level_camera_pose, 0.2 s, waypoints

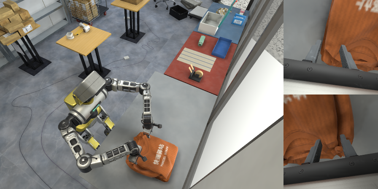R -20 1263 383, 13 99 -6, -41 0 -91, 46. L 75 1267 578, 13 99 -6, -41 -1 -91, 47. Base. Camera 1391, 1 80 60, 100 -1 0
R495816346513599494459500409046 L519817395513599494459499409047 B500500500

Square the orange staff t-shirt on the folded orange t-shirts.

R495823346513599493459499409046 L519824395513599494460499408047
